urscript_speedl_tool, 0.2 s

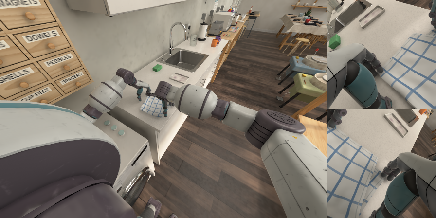R 39 598 528, 7 99 -13, 37 10 92, 105, tips 22 -5 154, 30 120 154, 6 121 154. L -158 600 665, -4 100 -6, -62 -7 -78, 68, tips 21 -14 153, 30 -102 154, 6 -102 154. Head 33 49. Camera 1534, 0 75 66, 100 0 0

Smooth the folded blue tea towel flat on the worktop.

speedl(in_tool([-0.001, -0.001, 0.002, 0.00, 0.00, 0.00]), a=5) # right
rq_move(30) # right
set_thumb([0.000, 0.000, 0.000]) # right
set_index([0.000, 0.000, 0.000]) # right
set_middle([0.000, 0.000, 0.000]) # right
speedl(in_tool([-0.017, -0.037, -0.003, 0.00, 0.00, 0.00]), a=5) # left
rq_move(109) # left
set_thumb([0.000, 0.000, 0.000]) # left
set_index([0.000, 0.000, 0.000]) # left
set_middle([0.000, 0.000, 0.000]) # left
set_head([0.00, 0.00])
